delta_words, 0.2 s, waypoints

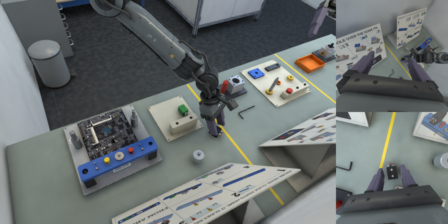R 229 667 464, 34 90 -26, -61 0 -79, 46. L 472 324 534, -33 66 -67, -94 -15 32, 94. Base. Camera 1563, 5 79 62, 100 -7 0

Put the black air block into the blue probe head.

R right 1 down 9 L right 0 B500500500
